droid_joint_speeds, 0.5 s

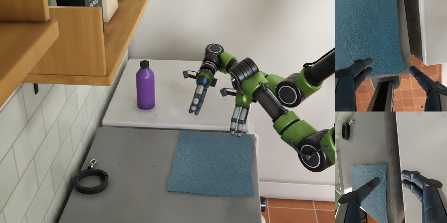R joints 33 34 69 80 -112 85, 632 -361 63, 28 55 -79, 0 -82 -57, 45, tips 0 -32 146, 12 30 147, -12 31 147. L joints -47 35 83 28 -95 127, 466 -252 64, 9 6 -99, -29 -95 -8, 79, tips 0 49 146, 12 -47 147, -12 -48 147. Torso joints 559. Camera 546 1277 970, 10 -87 -49, -99 -11 -1

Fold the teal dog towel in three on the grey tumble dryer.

[0.00, 0.00, 0.00, 0.00, 0.00, 0.00, 0.64, 0.000, 0.000, 0.000, 0.000, 0.000, 0.000, 0.000, 0.000, 0.000, -0.02, 0.06, -0.19, 0.23, -0.24, -0.50, 0.33, 0.000, 0.000, 0.000, 0.000, 0.000, 0.000, 0.000, 0.000, 0.000, 0.000]
